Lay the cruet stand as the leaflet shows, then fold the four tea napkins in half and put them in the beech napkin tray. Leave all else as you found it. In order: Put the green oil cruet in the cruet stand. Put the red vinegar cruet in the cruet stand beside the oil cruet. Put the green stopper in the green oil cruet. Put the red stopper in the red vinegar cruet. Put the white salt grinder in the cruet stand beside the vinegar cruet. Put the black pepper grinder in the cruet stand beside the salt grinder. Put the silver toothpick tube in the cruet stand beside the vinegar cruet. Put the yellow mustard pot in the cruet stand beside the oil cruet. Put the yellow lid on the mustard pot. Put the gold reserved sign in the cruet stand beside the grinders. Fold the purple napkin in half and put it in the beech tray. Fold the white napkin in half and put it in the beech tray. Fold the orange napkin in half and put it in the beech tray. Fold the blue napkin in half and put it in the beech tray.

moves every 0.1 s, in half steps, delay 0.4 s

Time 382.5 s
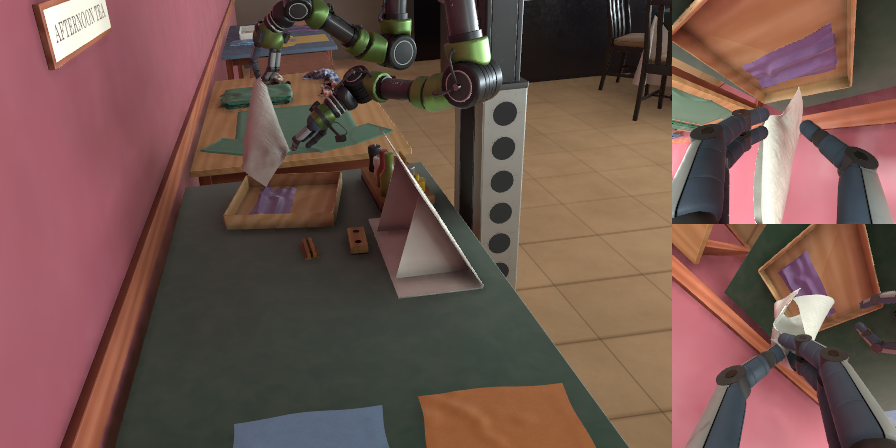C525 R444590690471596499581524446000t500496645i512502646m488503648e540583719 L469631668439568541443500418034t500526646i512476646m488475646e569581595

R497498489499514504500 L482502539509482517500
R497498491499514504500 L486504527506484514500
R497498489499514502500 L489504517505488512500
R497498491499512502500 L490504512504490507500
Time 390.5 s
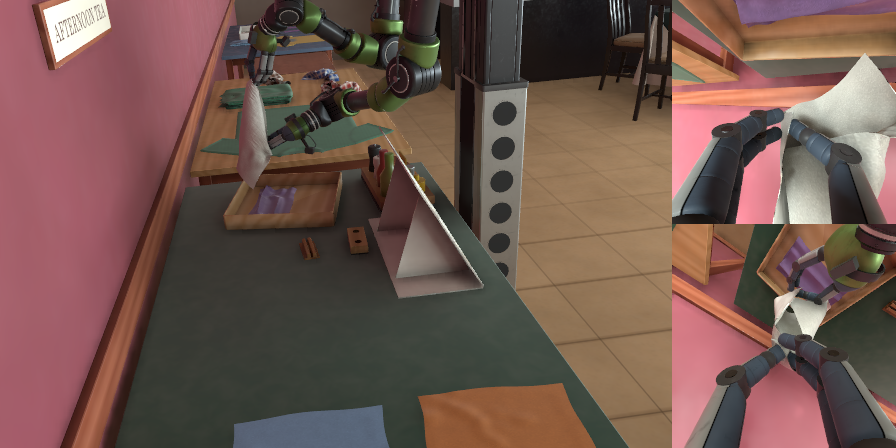C525 R441589685468594505564526428000t500496645i512502646m488503648e532582713 L442639691417547530467500406002t500511645i512492647m488492647e543581627

Lt500498499i500503499m500503499
Lt500490496i500509496m500509496
Lt500483491i500515492m500515492
Lt500478488i500519490m500519490
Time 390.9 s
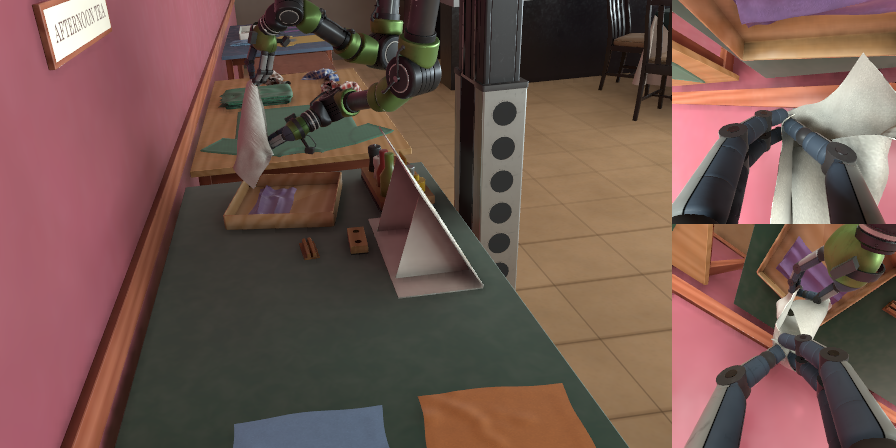C525 R441589685468594505564526428000t500496645i512502646m488503648e532582713 L442639691417547530467500406000t500508646i512496648m488496648e543581627

Lm500518491
hold
Li500517491
hold
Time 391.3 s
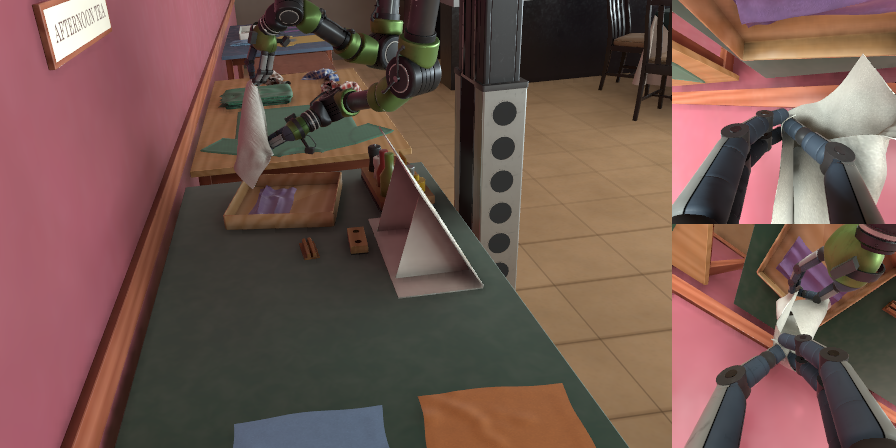C525 R441589685468594505564526428000t500496645i512502646m488503648e532582713 L442639691417547530467500406000t500507646i512497648m488497648e543581627

hold
hold
L505498497501500498500
R502500501500498500500 L511498493499502498500
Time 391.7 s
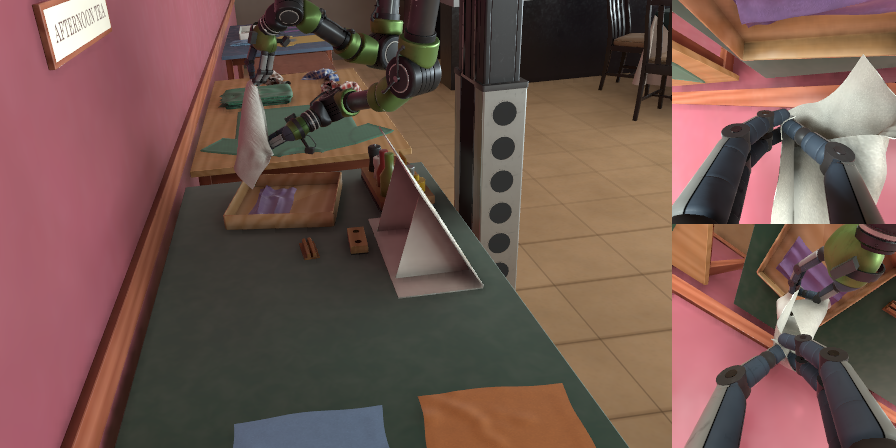C525 R441589685468594505564526428000t500496645i512502646m488503648e532582713 L442639691417547530467500406000t500507646i512498647m488498647e543581627

R501500502500496500500 L518496489497504497500
R503500503500494500500 L524496482497506497500
R503498505500494500500 L529494479497508497500
R505498506500494500500 L532492478497508495500
R504498507500494500500 L534492477495510494500
R504500507501494498500 L534490477495510494500
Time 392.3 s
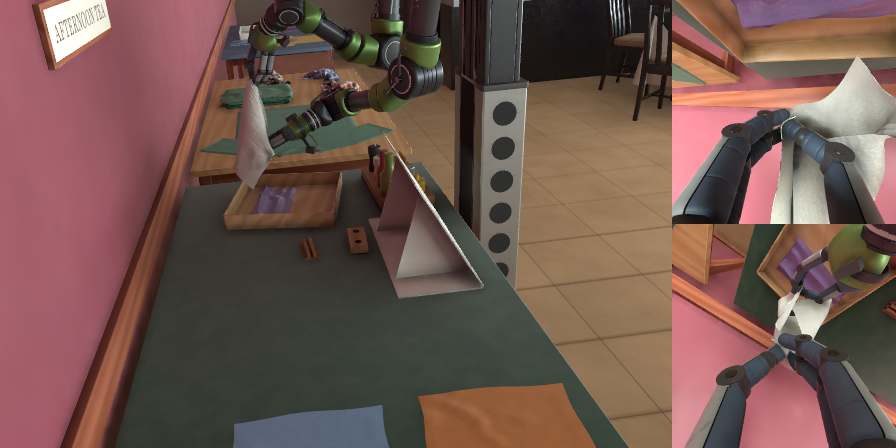C525 R441590685468595505565526429000t500496645i512502646m488503648e533582713 L444638689418549530465500406000t500507646i512498647m488498647e545581624

R503500509501492498500 L532490476495510496500
R502500509 L530488476497508497500
R503500509500492500500 L528488477495508496500
R503500509500494500500 L526486476495510494500
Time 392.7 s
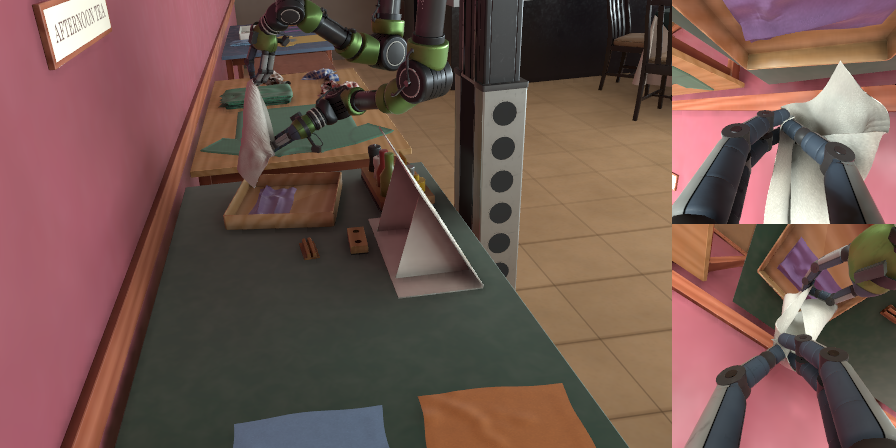C525 R441590686468595504568526431000t500496645i512502646m488503648e534582714 L449637686421552533460499408000t500507646i512498647m488498647e550582618

R503500509500492500500 L523488478495510494500
R503500509502492499500 L521486477495510494500
R505500512502492499500 L518486476493510494500
R505500512501492498500 L516486475493510494500
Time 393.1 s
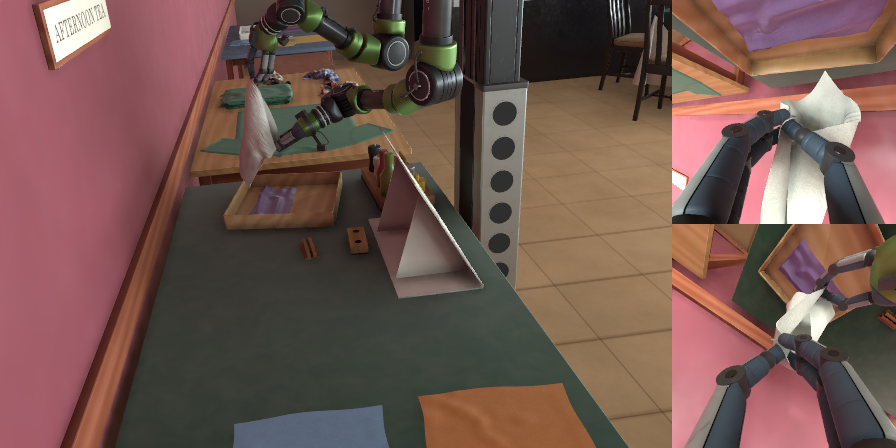C525 R441590688469595503570525434000t500496645i512502646m488503648e535582715 L453636682424554535457498410000t500507646i512498647m488498647e553583613

R505500512501492498500 L511486476493510494500
R503500511501492498500 L509484478492512493500
R505500512501492498500 L507484477490512491500
R505502512501492498500 L505482476490514491500
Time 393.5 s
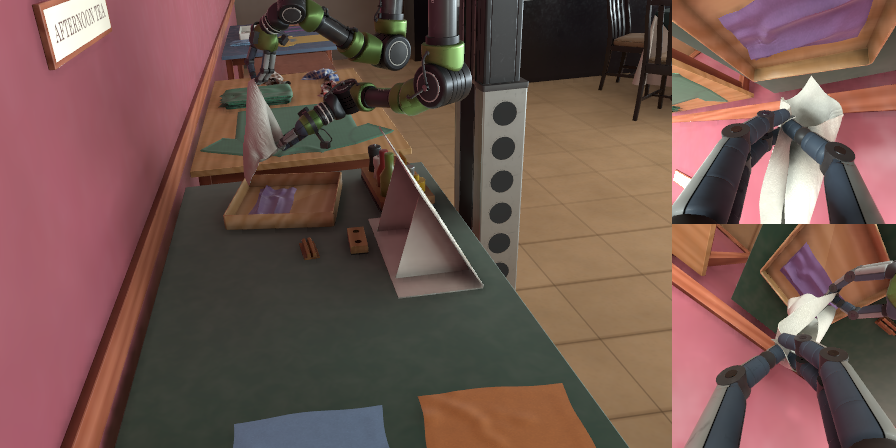C525 R441590689469595502573525437000t500496645i512502646m488503648e536582716 L456634679428558538451497413000t500507646i512498647m488498647e557583608

R506502514501492496500 L503480476488514490500
R508502517501490496500 L503478476488514490500
R508502517501490496500 L503476476486514490500
R509504517501490496500 L503476476486514490500
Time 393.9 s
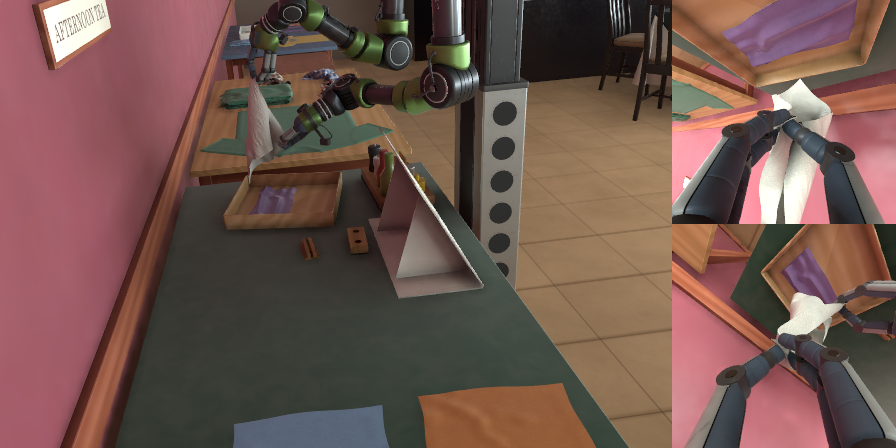C525 R442590691470595501576524440000t500496645i512502646m488503648e537583717 L457632675433563540446495416000t500507646i512498647m488498647e560582605

R509504517501490496500 L503474476484516491500
R509504517501490496500 L501472475484516491500
R511504518501490496500 L501472475484518489500
R511506518502490494500 L501472475484518489500
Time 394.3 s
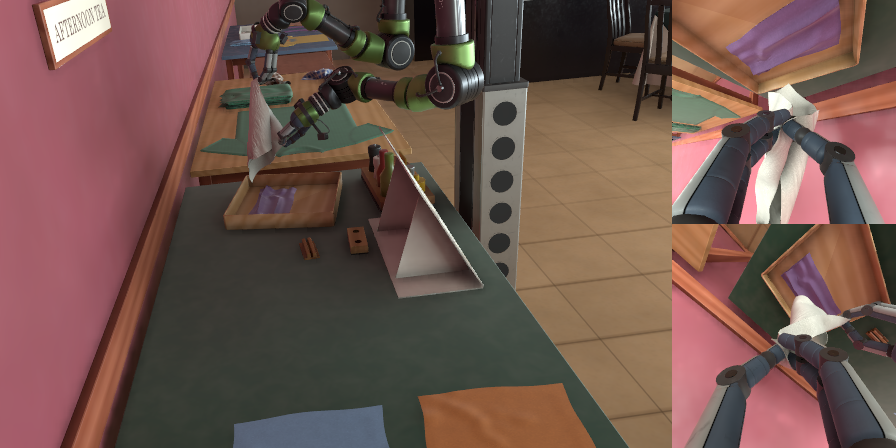C525 R443591694473596500580523445000t500496645i512502646m488503648e539583719 L458628671441570540438493422000t500507646i512498647m488498647e564582603

R511506518504490495500 L502472478483518489500
R511504518504490495500 L502472480482518491500
R511504518501490496500 L501470482482518491500
R511506518501488496500 L501472484482518491500
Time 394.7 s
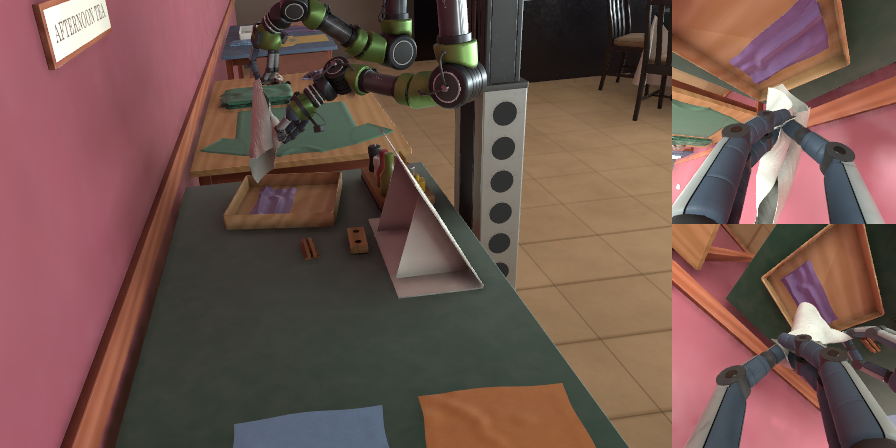C525 R444592696475597499583521449000t500496645i512502646m488503648e541583720 L458625667448576539431490428000t500507646i512498647m488498647e565582602

R512506516502488494500 L500470485482518491500
R512506516504490495500 L501472488482518491500
R511506514504490495500 L501472490482518491500
R511506514502490494500 L500474492482518491500
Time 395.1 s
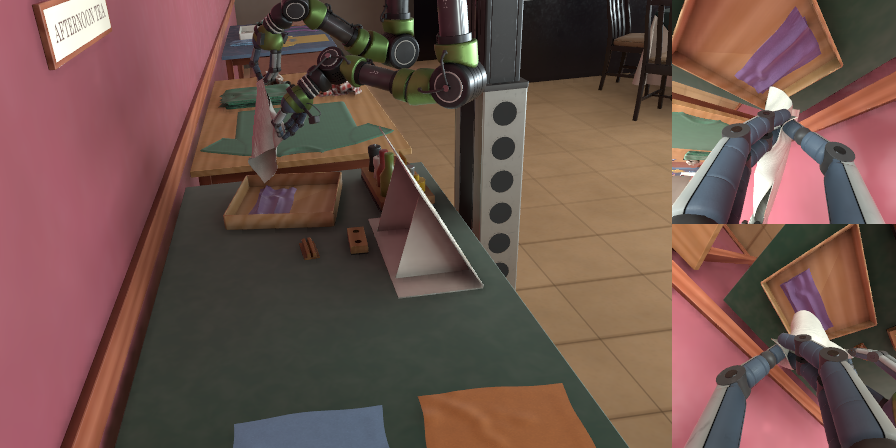C525 R445593699478597499587519455000t500496645i512502646m488503648e543583721 L458620664457583536423487437000t500507646i512499647m488498647e565582604

R511506512502490494500 L498474493483520493500
R513506512501490496500 L496474493483520493500
R513508512503490497500 L494472492483520493500
R513508512503488497500 L492472493483518493500
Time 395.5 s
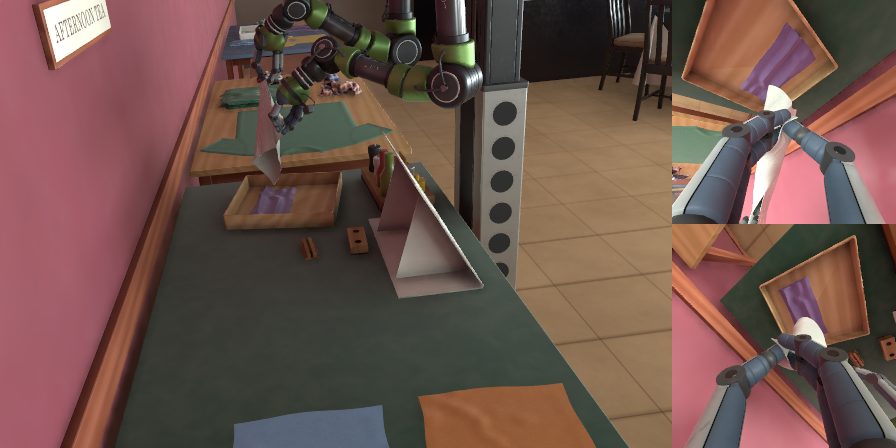C525 R447594702480598499590518459000t500496645i512502646m488503648e545583721 L458616662464588532417486446000t500507646i512499647m488498647e564582605

R513508512504488495500 L490472493485518495500
R514506510502490494500 L489474495485518495500
R514508510502490494500 L488474492485520495500
R514508510502490494500 L485472494485520495500
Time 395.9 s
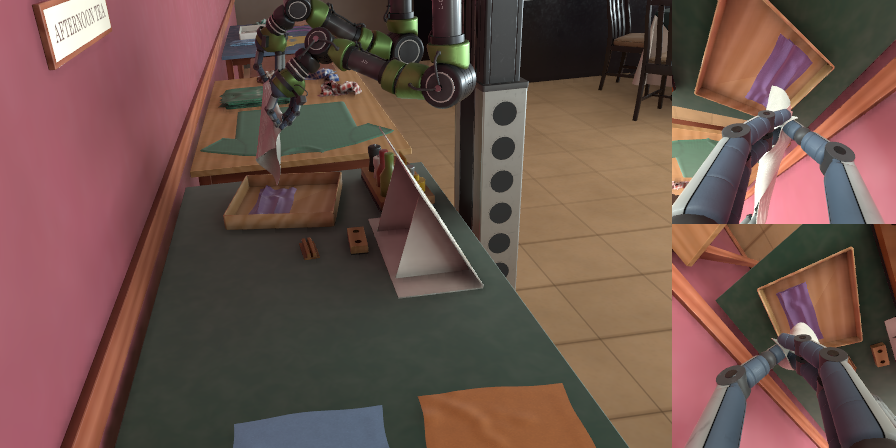C525 R449596704483599499593515466000t500496645i512502646m488503648e547583722 L457612661472592526411485457000t500507646i512499647m488497647e560583608

R514510510503490497500 L485472494485520495500
R514508510503490497500 L485472495485520495500
R514510508503490497500 L483472495485518495500
R514508508504490495500 L482472497485518495500
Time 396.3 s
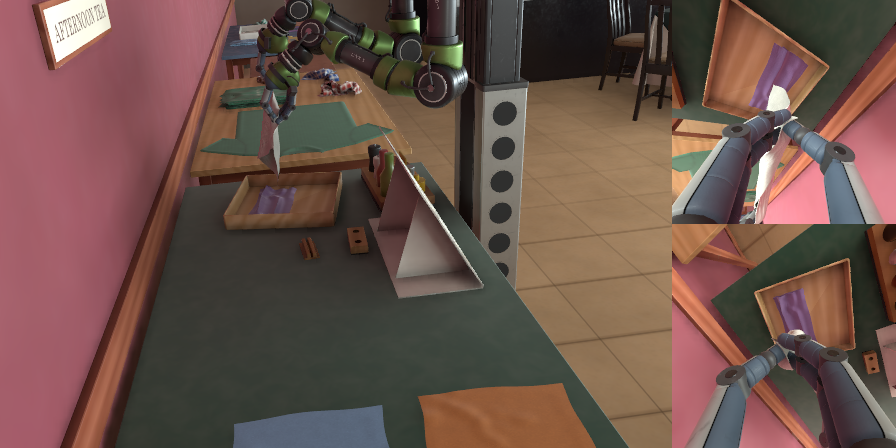C525 R450597705486599500595513470000t500496645i512502646m488503648e548583722 L455609660476595522407484467000t500507646i512499647m488497647e556583610

R514510508504490495500 L482474497485518495500
R512508508502490494500 L484476497487516496500
R511508505501492496500 L488482499488514497500
R509504505501494498500 L492484500490510497500
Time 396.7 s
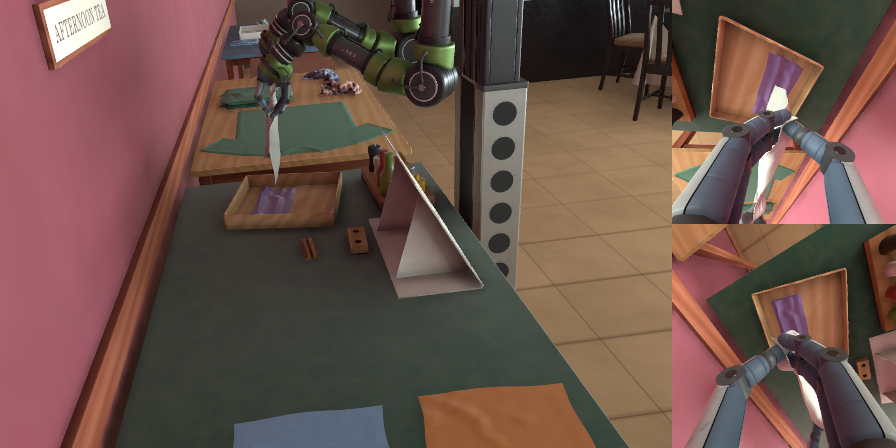C525 R452598707488599500596512476000t500496645i512502646m488503648e550583723 L453604659481597516404484478000t500507646i512499647m488498647e551583613

R508502502 L496490499
hold
hold
hold
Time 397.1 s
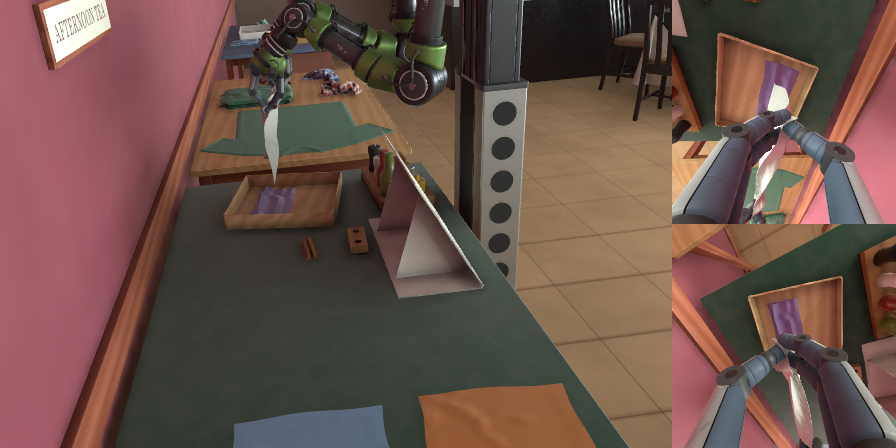C525 R454600708491600501598509481000t500496645i512502646m488503648e552582723 L450601658484598510402486488000t500507646i512499647m488498647e546582616

hold
hold
hold
hold
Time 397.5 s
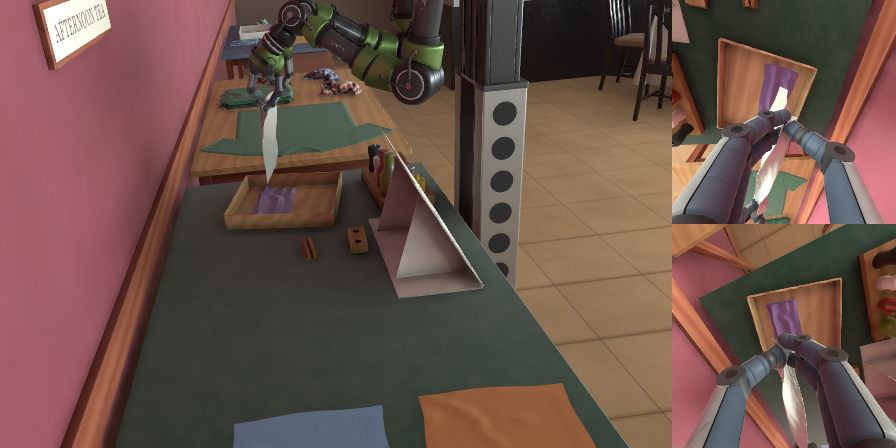C525 R454600708491600501598509482000t500496645i512502646m488503648e553582723 L449600658485599509402486490000t500507646i512499647m488498647e544582617

hold
hold
hold
hold
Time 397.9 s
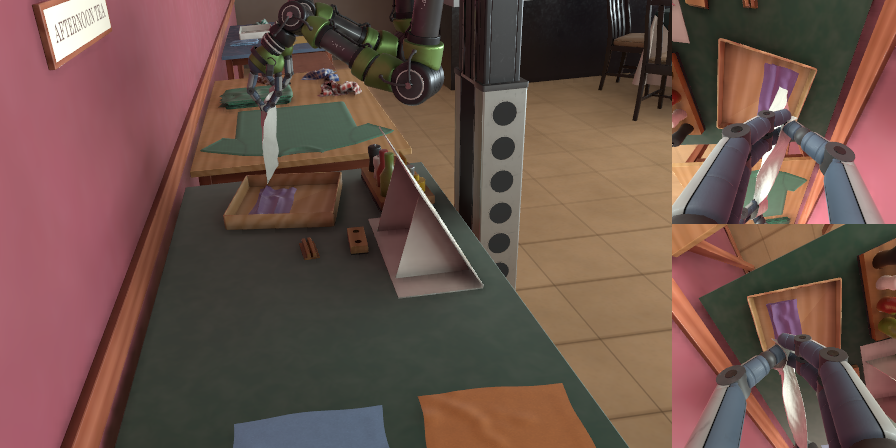C525 R454600708491600501598509482000t500496645i512502646m488503648e553582723 L449600658485599509402486490000t500507646i512499647m488498647e544582617

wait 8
R502500499500504500500 L502500499
R504502499498510501500 L502502499
R504504499497518503500 L504504499499500498500
R504506499494524505500 L504506499
R504508499494530505500 L504508499
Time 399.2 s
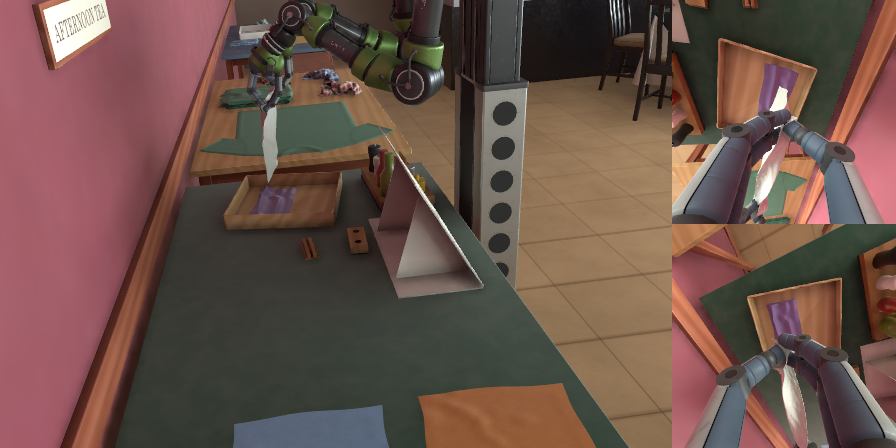C525 R454600708491600501598509482000t500496645i512502646m488503648e553582723 L449600658485599509402486490000t500507646i512499647m488498647e544582617

R506508500493534504500 L504508499499502498500
R507510498493538504500 L504510499
R507510498492538506500 L506510502499500498500
R507510498492540506500 L506510502499500498500
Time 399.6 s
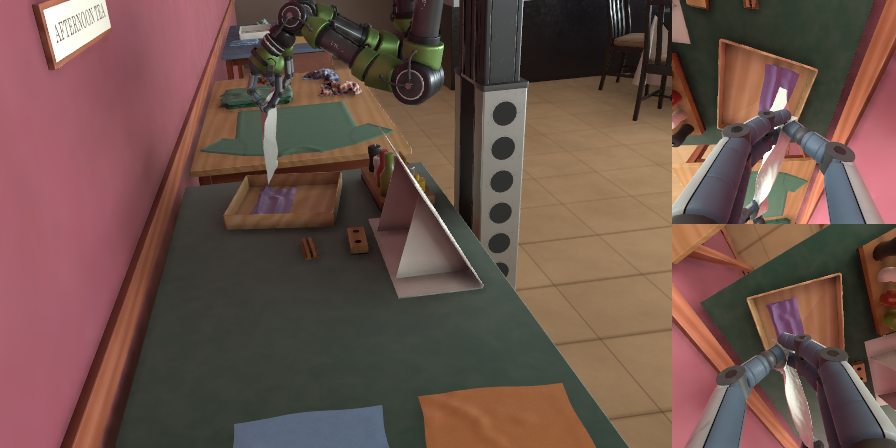C525 R454601708490599500596510474000t500496645i512502646m488503648e553582723 L449601658486599508401487490000t500507646i512499647m488498647e544582617

R505510497492538506500 L506510502
R506510500492540506500 L504508499499500498500
R504510499491540508500 L504510499499500498500
R507510498489540507500 L504510499
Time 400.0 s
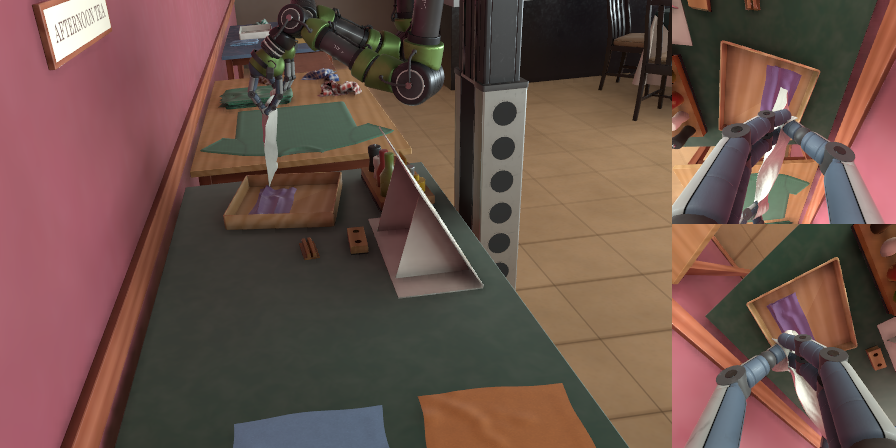C525 R455602708487599498589510455000t500496645i512502646m488503648e554582724 L450603658487599508401488491000t500507646i512499647m488498647e544582617

R507510498489540509500 L504510499499500498500
R507510498489540509500 L506510500
R507510498489540509500 L506508502498500499500
R505510497488540511500 L506510502498500499500
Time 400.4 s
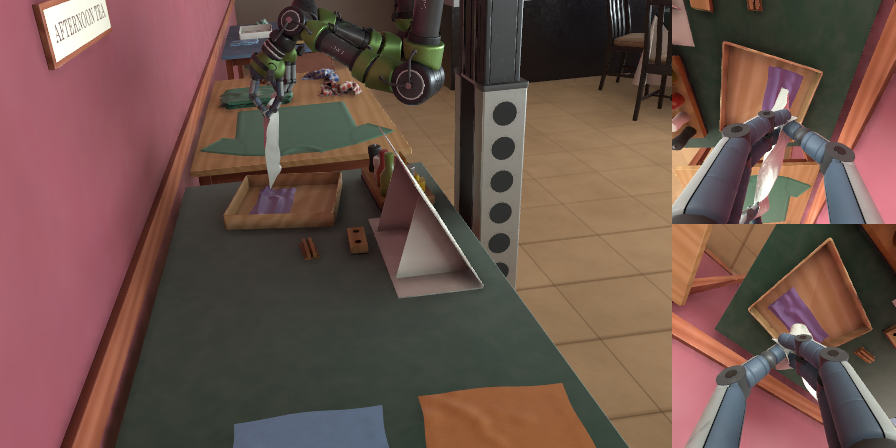C525 R455604708483598497575511435000t500496645i512502646m488503648e555582725 L450604658489599507401489491000t500507646i512499647m488498647e544582617

R505510497488540511500 L504510501
R506510500488540511500 L504510499
R507510498488542511500 L504510499498500499500
R507510498488542513500 L504510499
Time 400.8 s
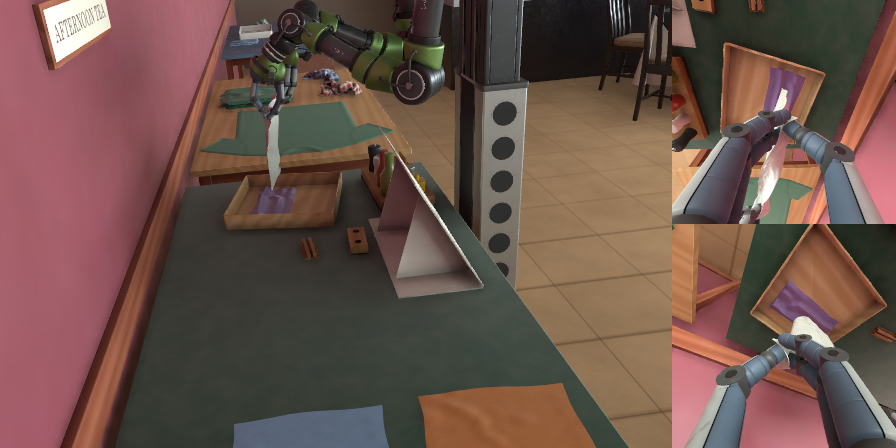C525 R456606708478597495560510421000t500496645i512503646m488503648e555582725 L451606658490599506401490491000t500507646i512499647m488498647e545582617

R507510498488542513500 L504510499
R506510500488538511500 L504508499501500498500
R507510498489534509500 L504508499
R504508499489528507500 L504506499
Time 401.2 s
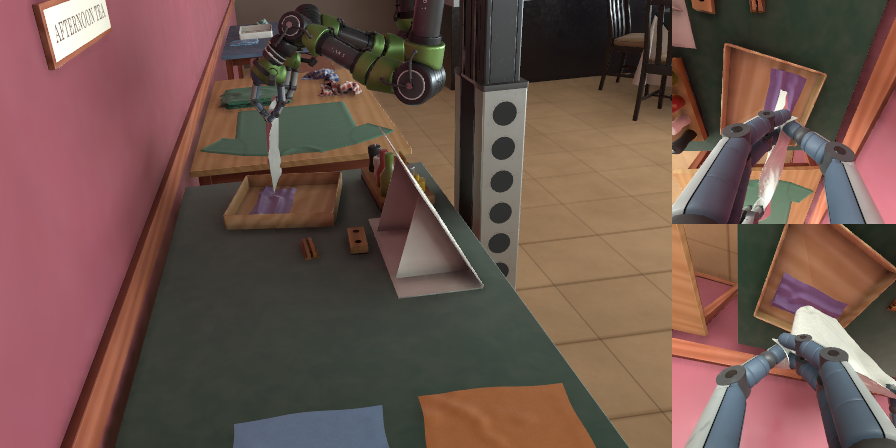C525 R456608708470595494541507409000t500496645i512503646m488503648e556582726 L451608659490599505401490491000t500507646i512499647m488498647e545582617

R504506499492522506500 L504504499498500499500
R502502499494514505500
hold
hold
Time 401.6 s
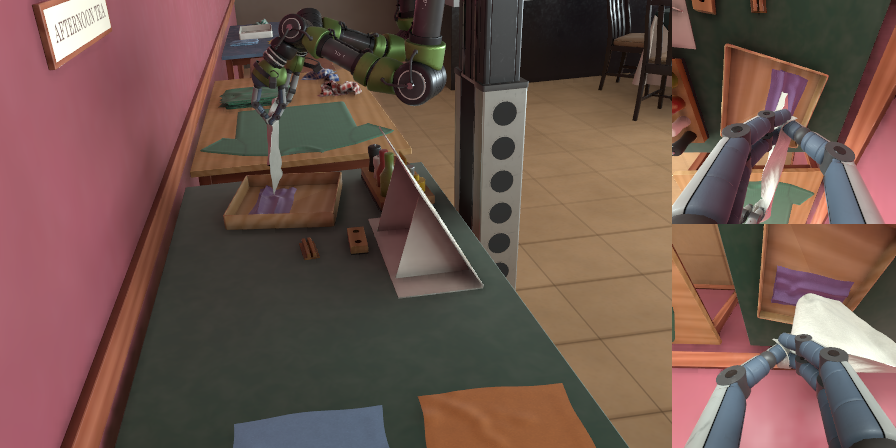C525 R457610707462593495518502402000t500496645i512503647m488503648e557582727 L452610659491599505401491491000t500507646i512499647m488498648e545582617

hold
hold
R502498501502496499500 L502498499502500501500
R502498501503490497500 L502496499
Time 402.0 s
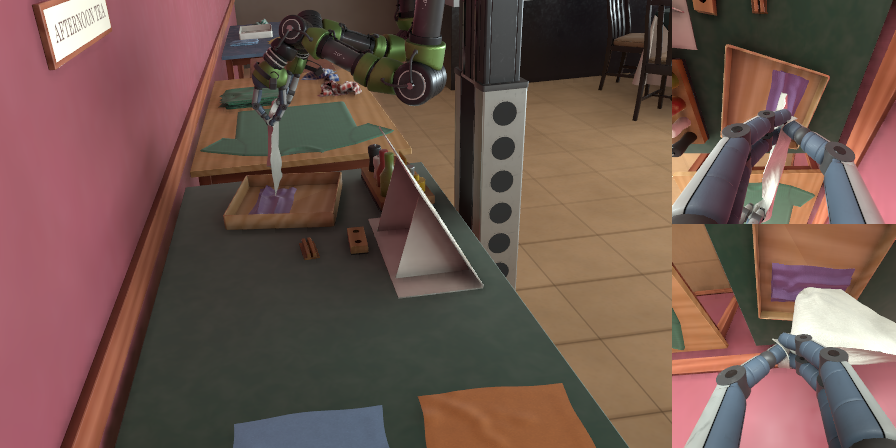C525 R457610707460591496510500401000t500496645i512503647m488503648e557582727 L452610659491600504401491491000t500507646i512499647m488498648e546582617

R501500502504480495500 L502494499504498501500
R501500502504472493500 L502492499505498504500
R501502504507464492500 L502490499505496504500
R501502502507460490500 L502486499507496504500
R501502502508456488500 L502484499507496504500
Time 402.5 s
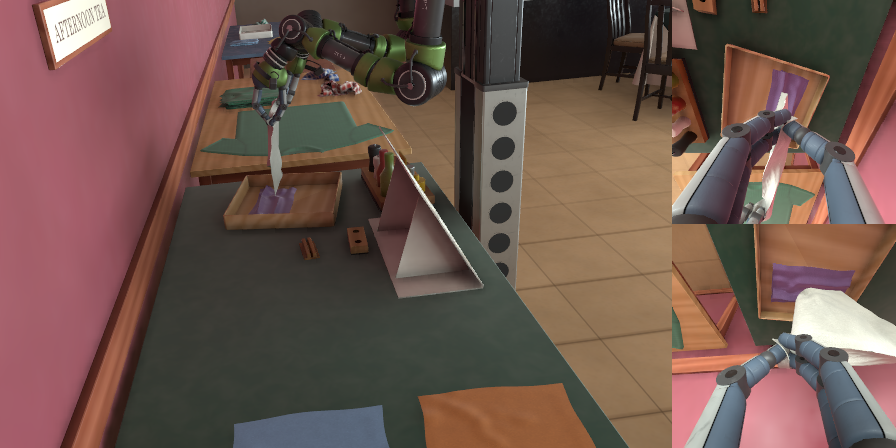C525 R457610707461592495513500401000t500496645i512503647m488503648e557582727 L452610659491599505401491491000t500507646i512499647m488498648e546582616

R501502502508456488500 L502484499507496504500
R501502502510456488500 L502484501507496504500
R499504502509456490500 L502484501
R499504502507456490500 L504482501505496504500
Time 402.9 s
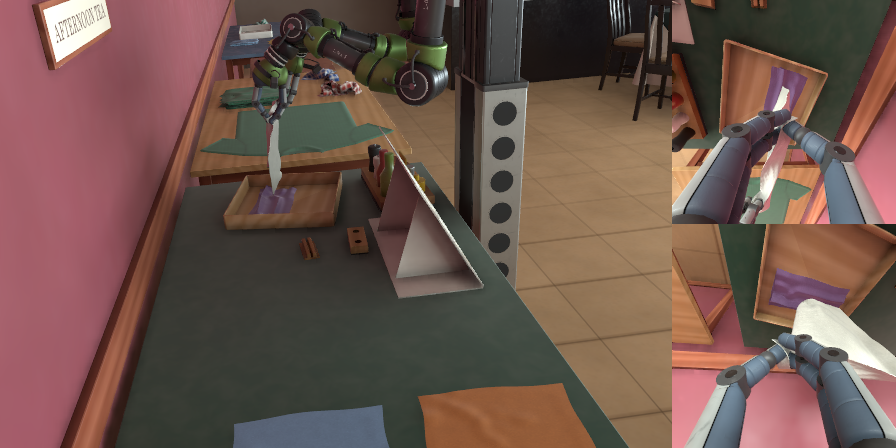C525 R457611708467594491532502405000t500496645i512503646m488503648e558582727 L452608659489599508401490488000t500507646i512499647m488498647e546582616

R499506502507456490500 L504482501505496504500
R501506502507458490500 L503480503505496506500
R501506502507458492500 L503478505505496506500
R501506502507460492500 L504476507
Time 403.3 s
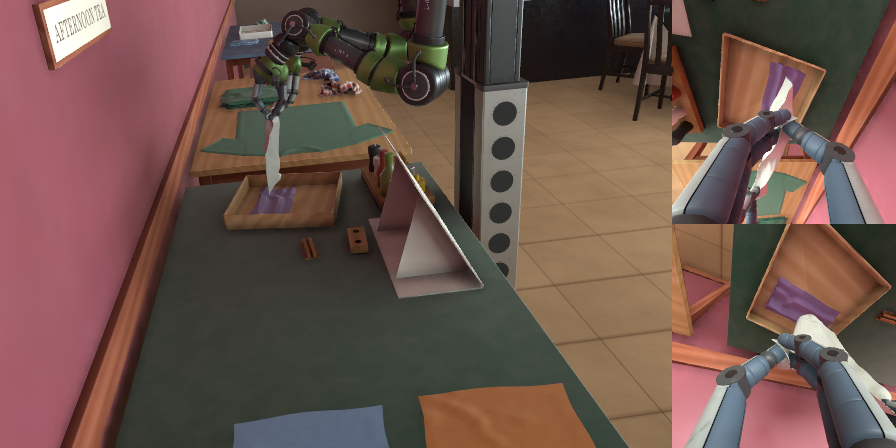C525 R457611708476596489554504416000t500496645i512502646m488503648e558581726 L452606659487599511402488486000t500507646i512499647m488498647e547582615

R499508502507460492500 L504476507503496505500
R499508502509464492500 L503474509
R500510500509466492500 L503474509501496504500
R502508501507470492500 L503474509501496504500
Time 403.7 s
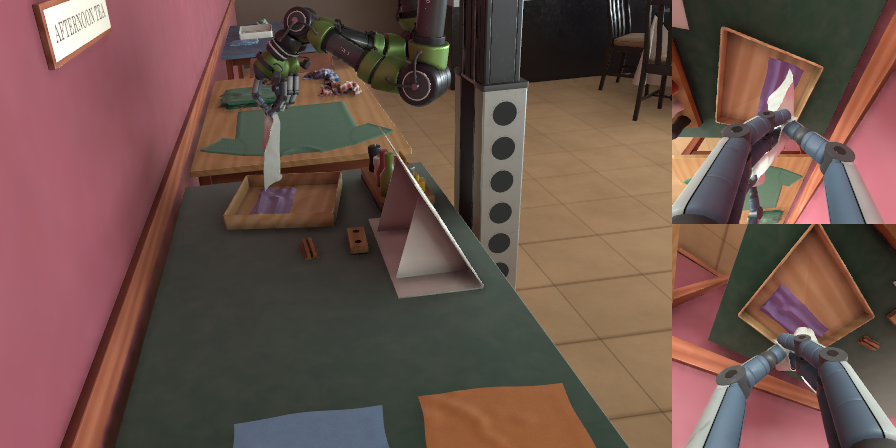C525 R457613708485598488575503433000t500496645i512502646m488503648e558582725 L452603660484598513402486483000t500507646i512499647m488498647e548582615

R502508501507472492500 L505476510500496506500
R501508502507476492500 L505476510
R501508502507478492500 L505476510501496504500
R504508501507482492500 L505474512501496504500
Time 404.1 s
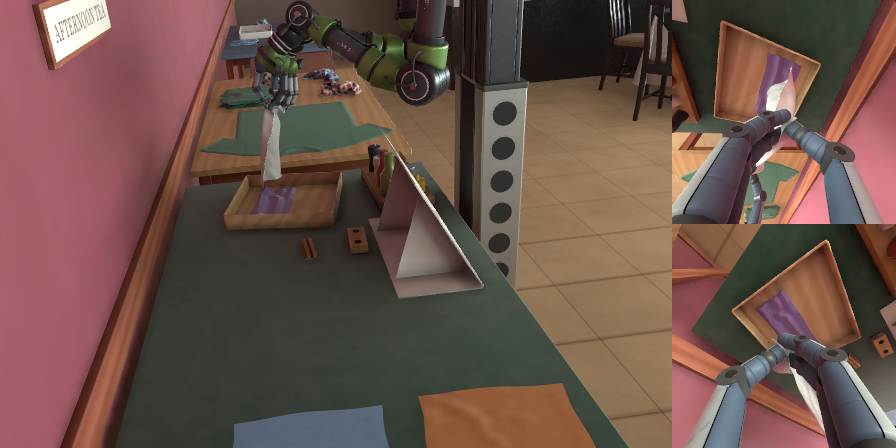C525 R456614708492599489585502447000t500496645i512502646m488503648e557582724 L452599661482597514403484482000t500507646i512499647m488498648e547582616

R504508501507484492500 L505474512
R504508501507486492500 L504474514498498506500
R503508503507488492500 L502474513
R503508503507490492500 L502474513498498506500
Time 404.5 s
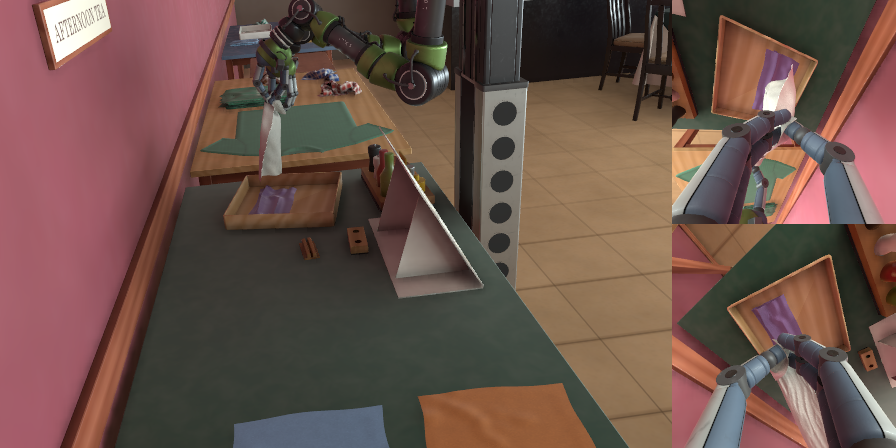C525 R456615708497600492591499459000t500496645i512502646m488503648e556582724 L452596663479597514404482480000t500506646i512499647m488497648e547582616

R503508503507490492500 L503476511
R504508501506492493500 L503480509
R504508501506494495500 L503482505501496502500
hold
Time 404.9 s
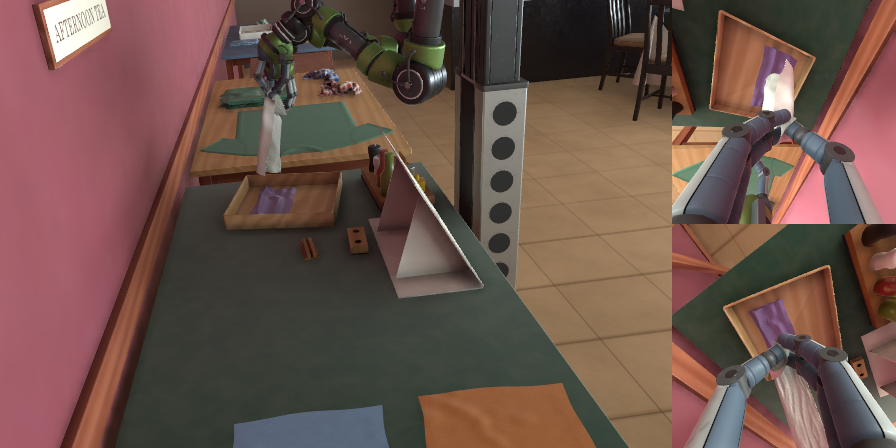C525 R456616708503600495594496467000t500496645i512502646m488503648e553582723 L453592666476596512405479479000t500506645i512499647m488497648e545582618

L502490499501498502500
hold
R505504504502500499500
hold
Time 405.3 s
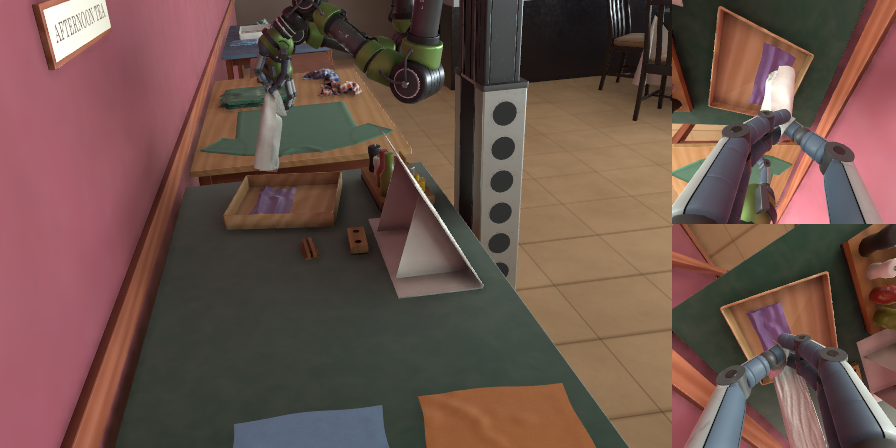C525 R456617708506600497596494471000t500496645i512502646m488502647e551582723 L453590668475596512405478478000t500506645i512499647m488496648e544582619

hold
hold
hold
hold
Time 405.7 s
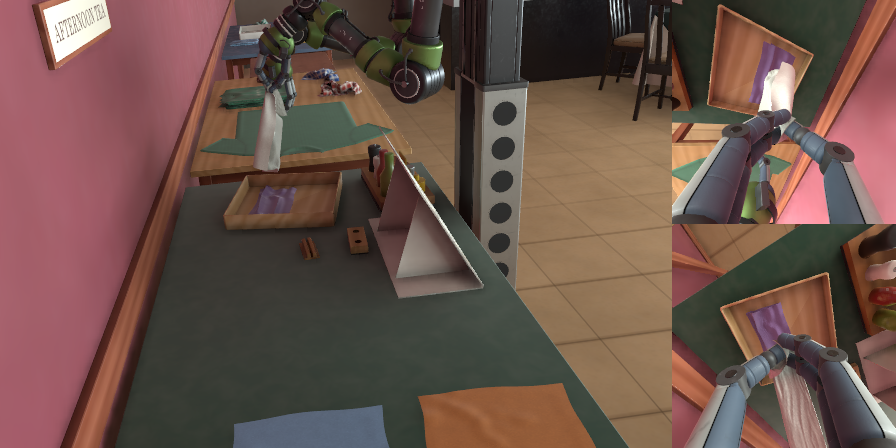C525 R456617708506600497596493471000t500496645i512502646m488502647e551583723 L453590668474596512405478478000t500506645i512498647m488496649e544582619

hold
hold
hold
hold
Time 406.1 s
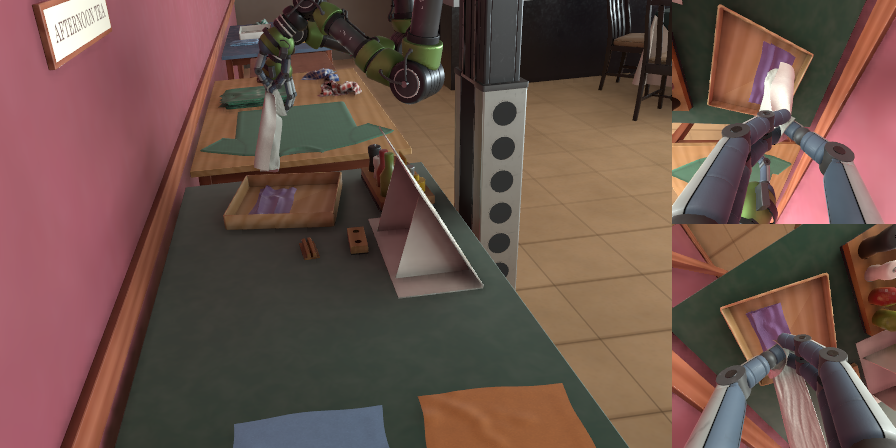C525 R456617708506600497596493471000t500496645i512502646m488502647e551583723 L453590668474596512405478478000t500506645i512498647m488496649e544582619

hold
L501496496500500500500
R506504502 L501500496
R506502502502500499500 L501506496499500498500
R506502502502498499500 L499512496499502498500
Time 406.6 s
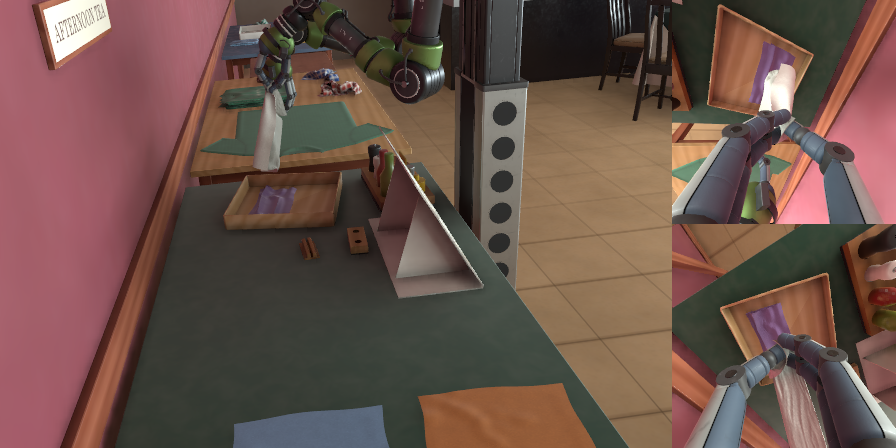C525 R456617708506600497596493471000t500496645i512502646m488502647e551583723 L453590668474596512405478478000t500506645i512498647m488496649e544582619

R504500501501498496500 L500518494499502498500
R504498499501498496500 L500522494499502498500
L500524492497502495500
R504496499501498498500 L500524492497502495500
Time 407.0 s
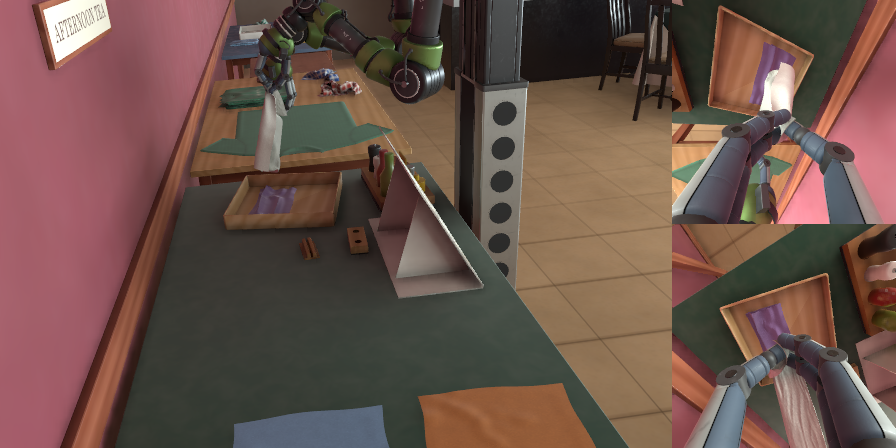C525 R456617708506600498596493472000t500496645i512502646m488502647e551583723 L453591668475596511405478478000t500506645i512498647m488496648e544582619

R502494499501498498500 L500524492495504494500
R502494499501498498500 L501526490495504494500m500518490
R501494498501498498500 L501526488495504494500
R501494498 L501526484496504493500
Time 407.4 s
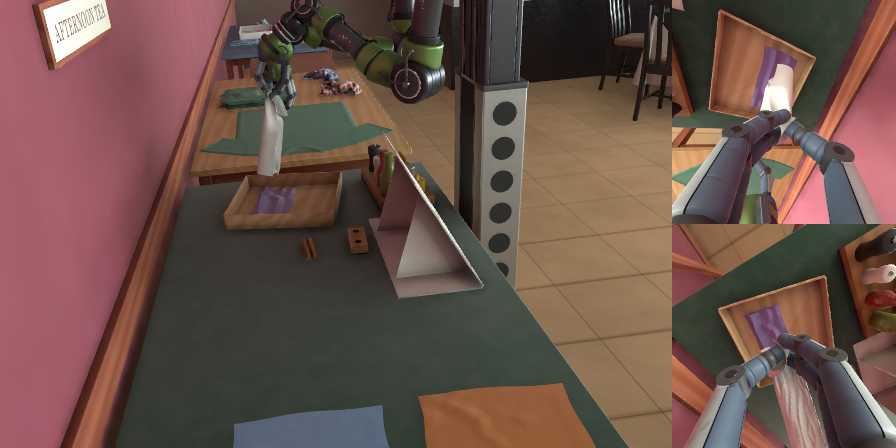C525 R457617708508600498596491473000t500496645i512502646m488503648e550583722 L453595667478597510404480480000t500506645i512499647m488497648e545582619

R502494499501498498500 L501524484496506493500
R502494499 L499522481
R502494499499498498500 L501516484497504495500
L500512487497502497500
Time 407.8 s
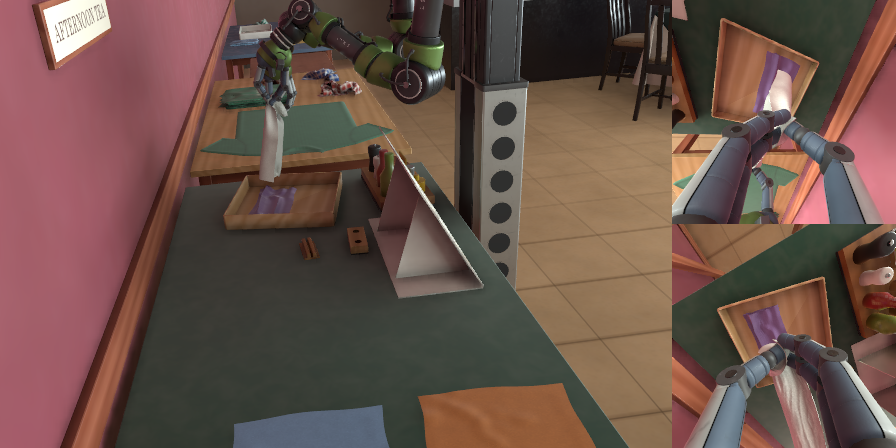C525 R457616708509600498596491474000t500496645i512502646m488503648e550583722 L452599665481598508403482482000t500506645i512499647m488497648e545582618

L500506492
R502498499
L502500499
hold
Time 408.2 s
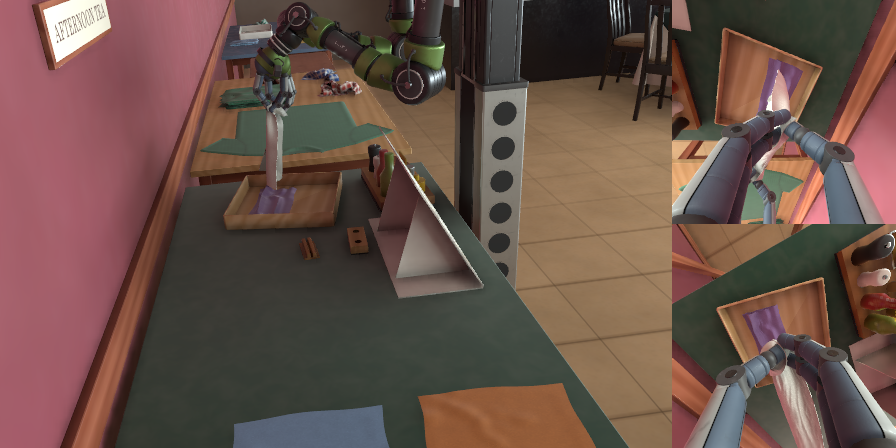C525 R457615708511599498596489475000t500496645i512502646m488503648e549583722 L452602663484599507402486484000t500506645i512499647m488497648e545582618

hold
hold
hold
hold
